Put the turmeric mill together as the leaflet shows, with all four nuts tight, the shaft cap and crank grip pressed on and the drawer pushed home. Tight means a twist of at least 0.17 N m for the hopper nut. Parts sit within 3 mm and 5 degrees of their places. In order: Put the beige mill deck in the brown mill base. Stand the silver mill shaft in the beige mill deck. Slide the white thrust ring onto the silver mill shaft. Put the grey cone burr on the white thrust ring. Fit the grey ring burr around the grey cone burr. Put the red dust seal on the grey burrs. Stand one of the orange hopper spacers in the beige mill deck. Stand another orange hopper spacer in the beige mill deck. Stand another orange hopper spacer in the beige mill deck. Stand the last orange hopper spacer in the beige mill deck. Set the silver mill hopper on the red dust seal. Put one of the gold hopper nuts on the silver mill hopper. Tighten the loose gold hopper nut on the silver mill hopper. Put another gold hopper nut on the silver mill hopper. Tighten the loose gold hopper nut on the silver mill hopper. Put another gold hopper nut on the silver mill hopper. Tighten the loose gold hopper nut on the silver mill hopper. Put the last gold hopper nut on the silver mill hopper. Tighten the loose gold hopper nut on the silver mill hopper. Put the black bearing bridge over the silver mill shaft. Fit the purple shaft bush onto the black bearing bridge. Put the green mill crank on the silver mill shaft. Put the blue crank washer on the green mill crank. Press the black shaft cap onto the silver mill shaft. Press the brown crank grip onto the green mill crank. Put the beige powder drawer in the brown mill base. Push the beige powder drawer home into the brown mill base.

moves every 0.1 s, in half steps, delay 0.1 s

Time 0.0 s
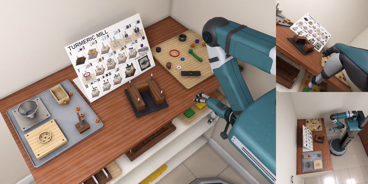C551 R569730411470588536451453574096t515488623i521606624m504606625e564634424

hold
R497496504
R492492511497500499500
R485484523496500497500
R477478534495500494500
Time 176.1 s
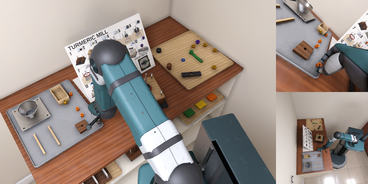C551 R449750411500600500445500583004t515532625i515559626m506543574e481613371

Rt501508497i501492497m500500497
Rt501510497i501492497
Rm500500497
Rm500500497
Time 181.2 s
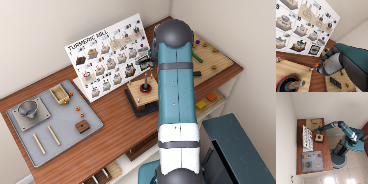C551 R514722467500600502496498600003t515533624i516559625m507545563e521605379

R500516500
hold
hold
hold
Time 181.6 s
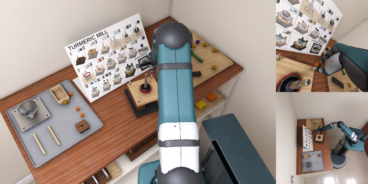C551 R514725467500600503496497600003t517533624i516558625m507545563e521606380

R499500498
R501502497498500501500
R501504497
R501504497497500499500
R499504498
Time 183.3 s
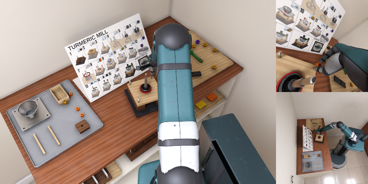C551 R514729466500600501496499600003t515534624i516559625m507545563e521609381

R499512498
R499512498
R499512498
R500510500
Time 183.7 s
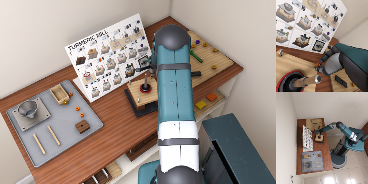C551 R514732466500600501496499600003t515534624i516559625m507545563e521611382

R500510500
R500512500
R500510500
R500506500
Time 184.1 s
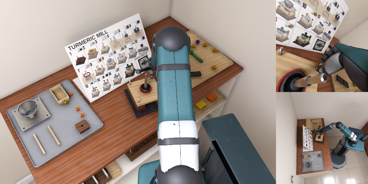C551 R514734466500600501496499600003t515534624i516559625m507545563e521612383

R500504500
R500504500
hold
R500502500
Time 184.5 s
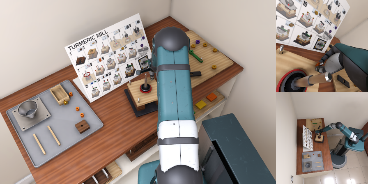C551 R514735466500600501496499600003t515534624i516559625m507545563e521613384

R500504500t501508497i501492498
R500506500
R500500500
hold
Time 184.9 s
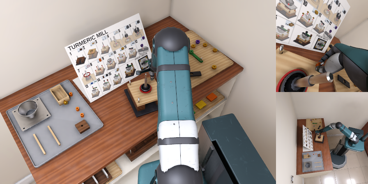C551 R514736466500600501496499600003t515534624i516559625m507545563e521613384

hold
hold
hold
hold
hold
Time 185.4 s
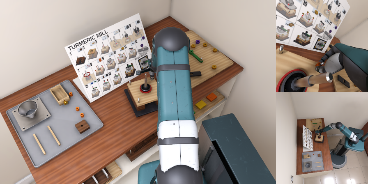C551 R514735466500600501496499600003t515534624i516559625m507545562e521613384

Rt501504499i501496499
Rt500499500i500501500
Rt500497500i500502500
Rt500496500i499504500
Rt500494500i499507500m500499503
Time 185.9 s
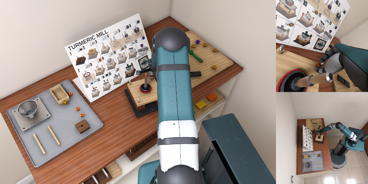C551 R514736466500600501496499600007t515531624i516561626m507545562e521613384

Rt500496500m500499504
Ri500503500m500499508
hold
hold
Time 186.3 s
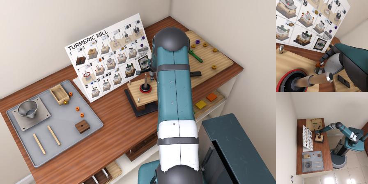C551 R514736466500600501496499600013t515527624i515567626m507543569e521613384

Rm499500502
Rm499500502
Rm500500502
Rm500500502
Rm500500502
Rm500500502
R502494499
R502486499
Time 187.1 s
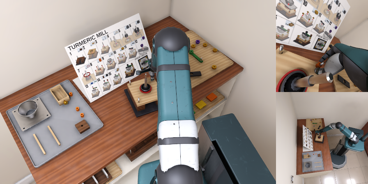C551 R514735466500600501496499600013t515527624i515566626m506543574e521613383

R500472500
R499460498498500501500
R499446498
R500434500
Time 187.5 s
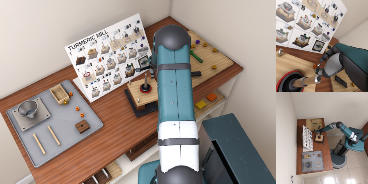C551 R514729466500600501497499600013t515527624i515566626m506543574e521607380

R497420499
R494408496497498499500
R477414485497496499500
R452434470500492500500
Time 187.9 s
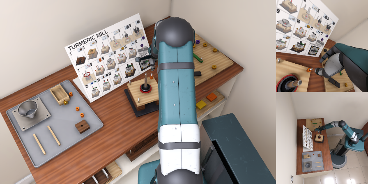C551 R513711466500600500496500600013t515527624i515566626m506543574e520596372

R430462459500488500500
R418486451498484501500
R414500449497482499500
R413502450500482500500
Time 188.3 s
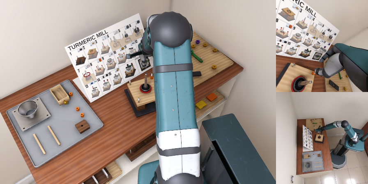C551 R499704456500600500486500599013t515527624i515566626m506543574e514589366

R412502448500482500500
R413500445500482500500
R411504446498482501500
R410506449498482501500
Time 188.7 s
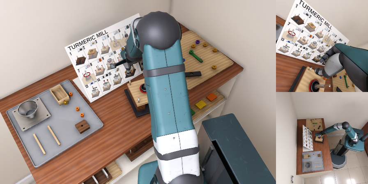C551 R481704445500600500473500596013t515527624i515566626m506543574e507586361

R411516450500480500500
R411528450500480500500
R414540453498482501500
R417546459498484501500
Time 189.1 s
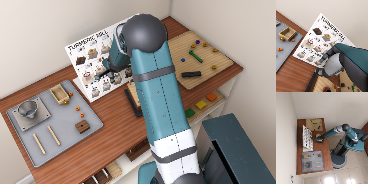C551 R463709435501600500459500591013t515527624i515566626m506543574e499588360

R420550459501482502500
R419550458501482502500
R421550457500484500500
R423552458500484500500
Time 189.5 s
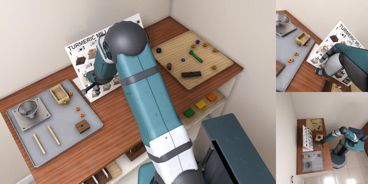C551 R446720427500600500448500585013t515527624i515566626m506543574e489595362

R433556464500486500500
R448560472500490500500
R463558480501492502500
R476554487
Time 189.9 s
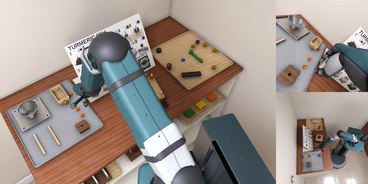C551 R434732420501600499440501580013t515527624i515566626m506543574e480604364

R486546494
R491540495500498500500
R494530496
R496520497
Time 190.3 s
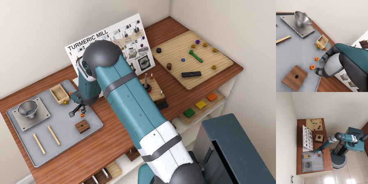C551 R431742419501600500438501579013t515527624i515566626m506543574e477611367

R497508499
hold
hold
R498504501
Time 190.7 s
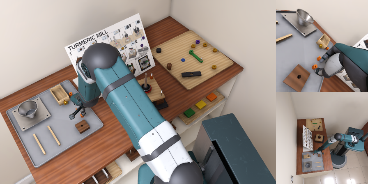C551 R431743419500600500438501579013t515527624i515566626m506543574e476612367

R496510502
R497514504501500502500
R499518503503500501500
R501520502
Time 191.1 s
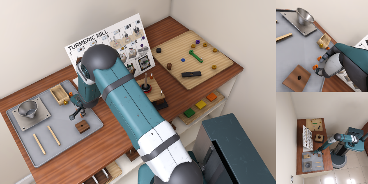C551 R430746419500600500438500579013t515527624i515566626m506543574e475615368

R500518500
R498514501
R500512500
R500508500
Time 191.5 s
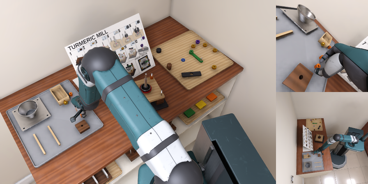C551 R430750419500600500438499578013t515527624i515566626m506543574e475618369

R500506500
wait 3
Ri500498499
R502500499t500504499i500494498m500500499
Rt500500501i500499500m500501500
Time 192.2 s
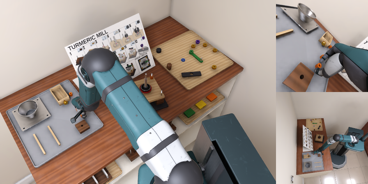C551 R430750419500600501438499578012t515527624i515565625m506543574e475618369

Rt500503500i500496500m500500499
Rt500506499i501494499m500500497
Rt500502500i500499500m500500501
Rt500502500i500499500m500500501
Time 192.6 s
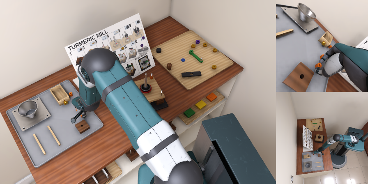C551 R430750419500600501438499578006t515531624i516560624m507543572e475618369

Rt500505499i500496499m500500499
Rt501508498i501493498m500500497
hold
R499500498m500500497
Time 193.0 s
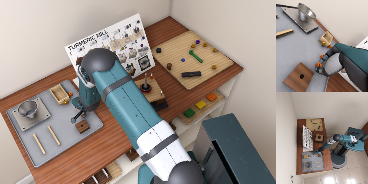C551 R430750419500600501438499578004t515533624i516560624m507544571e475618369

R501500497i501494498m500500497
Rt500503499i500497499m500500497
Rt500501500i500499500m500500497
hold
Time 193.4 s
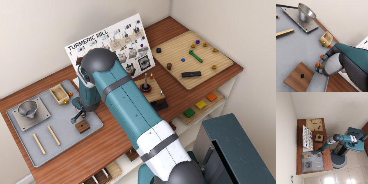C551 R430750419500600501438499578004t516533624i516560624m507544568e475618369

hold
R500492500
R500484500t500503500i500498500m500500501
R499470498
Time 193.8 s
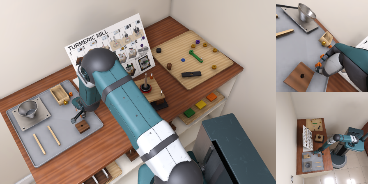C551 R430749419500600501438499578005t515532624i516560625m507544567e475617369

R502458499i500497499
R513448498497502499500t500503499i501496499
R528442497497506499500i501495499
R553444494500508500500t500504499
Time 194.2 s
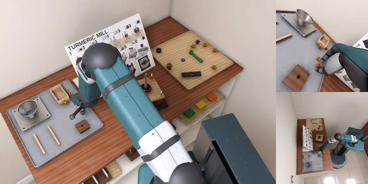C551 R432740419500600500439500579004t515532624i516560625m507544567e479608366

R574450492500510500500
R585454491499514498500
R588458492499514498500t500505499i500495499
R588460492500514500500t500506498i500494498m500500499
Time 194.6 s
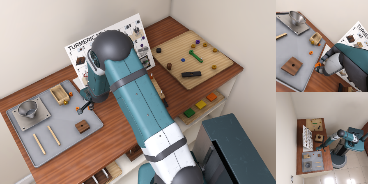C551 R448729417500600500446500584004t515533624i516560625m507544567e488596362

R588460492500516500500t500507498i501493498m500501498
R589460496499518498500t500508498i501492497m500500497
R594464500499518498500t501509498m500500497
R595470507499520498500m500501497
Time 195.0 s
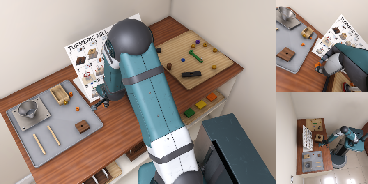C551 R466721415499600500456500590003t515533624i516559625m507544565e499587358

R597476515500522500500i501492498
R596480522498524501500
R597484525498524501500
R598484527500524500500
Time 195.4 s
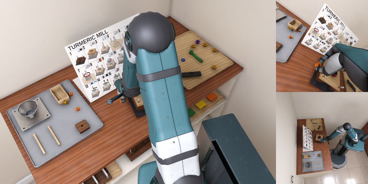C551 R485716418499600500472500596003t515534624i516559625m507545563e509583357

R598486527500524500500
R596488531500524500500
R594492536500524500500
R589502545499522498500
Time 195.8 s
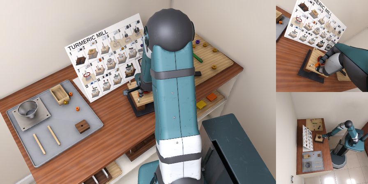C551 R504713424498600500490500599003t515534624i516559625m507545563e518582357

R582510553499518498500
R570516552499514498500
R559522547502512499500
R545528536502510499500
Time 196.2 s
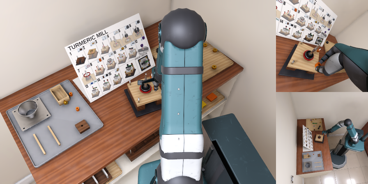C551 R520715435499600499502501600003t515534624i516559625m507545563e524587364

R532534524
R518534513t500506498i501493497
R507530505502502499500t501504499i501495498m500500501
R503522501t500503499i500497499m500499502
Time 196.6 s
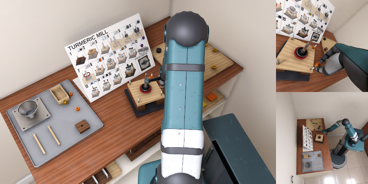C551 R525722439499600500506500600004t515533624i516559625m507545563e526592369

R501516497m500499503
Rm500499503
Ri501496499
hold
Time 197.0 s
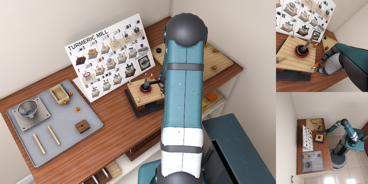C551 R525725439499600500506500600004t515533624i516560625m507544566e526594371

R500500500
hold
hold
hold
R500502500
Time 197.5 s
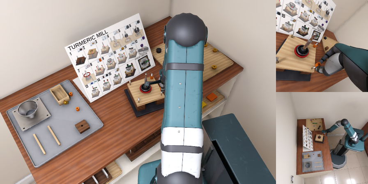C551 R525725439499600500506500600004t515533624i516560625m507544566e526594371

R501504502502498499500m499500501
R503504501504498498500
R503504501504498498500
R502504499
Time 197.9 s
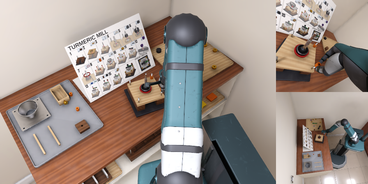C551 R526726440500600502505498600004t515533624i516560625m506544567e527595371

R500504500
hold
R500502500
R500504500
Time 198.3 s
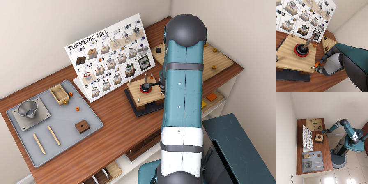C551 R526727440500600502505498600004t515533624i516560625m506544567e527595372

hold
R500504500t501503500
R500506500
R500510500
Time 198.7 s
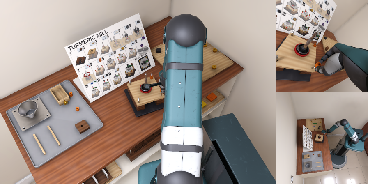C551 R526728440500600502505498600004t515533625i516559625m506544567e527596372

R501512502
R501512502t501505499i500496499
R500510500
R500510500
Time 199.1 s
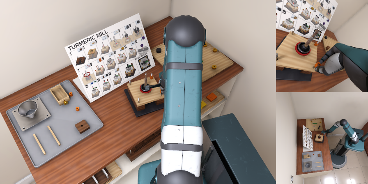C551 R526730440500600502505498600004t516533625i516559625m506544567e527598374

R500512500
R500512500
R500512500
R501512502
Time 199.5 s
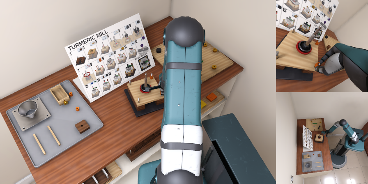C551 R526733440500600502505498600003t516533625i516559625m506544567e527599375

R501510502
R500508500
R500508500t501506498i501496499
R500506500t501505498i501497499
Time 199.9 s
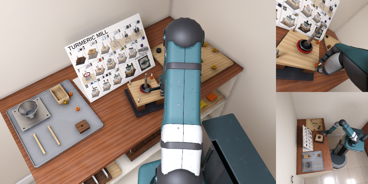C551 R526735440500600502505498600003t516533625i516558625m506544567e527601376

R500504500i500497499
R500504500
R501506502
R501506502
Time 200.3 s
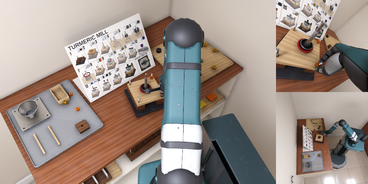C551 R526735440500600502505498600003t516533624i516558625m506544567e527602377

R500498500t501506499i501496499
Rm500500499
hold
hold
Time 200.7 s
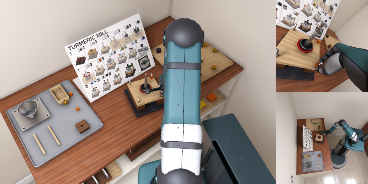C551 R526735440500600502505498600003t516533624i516558625m506544566e527601377

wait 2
Rt500503499i500497499
Rt500501500i500499500
Rt500498500i500502500
Rt500496500i500504500
Rt500494500i499507500m500500501
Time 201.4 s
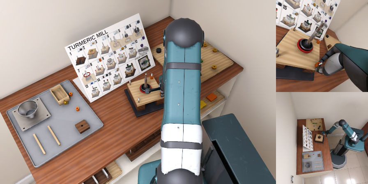C551 R526735440500600502505498600006t515531625i516560625m506544566e527601377

Rm500500502
Rt500498500m500501504
Rm500501504
hold
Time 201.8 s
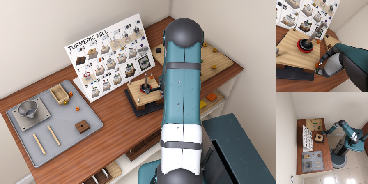C551 R526735440500600502505498600013t515527625i515566626m506545570e527601377

Rm500500502
Rm500500502
hold
Rm500500502
hold
Rm500499501
R500496500m500499501
R500488500
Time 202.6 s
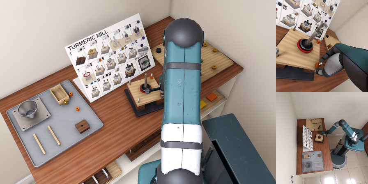C551 R526735440500600502505498600013t515527625i515566626m506544573e527601377

R500476500498500501500
R500462500497500499500
R498448501
R497432499497500499500
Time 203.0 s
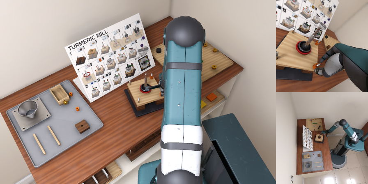C551 R526729440500600501505499600013t515527625i515566626m506543574e527595372

R486426489497496499500
R458434469498492501500
R434450452498486501500
R419468444500482500500
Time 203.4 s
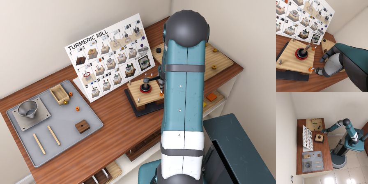C551 R520715435500600500501500600013t515527625i515566626m506543574e523585361

R411484446500478500500
R402496459498476501500
R394502475498476501500
R388506486498476501500
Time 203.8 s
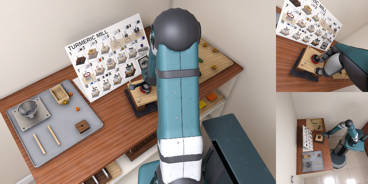C551 R502711426500600500484500599013t515527625i515566626m506543574e515581356

R386510491500474500500
R386510494500476500500
R386510494501476502500
R386510494501478502500
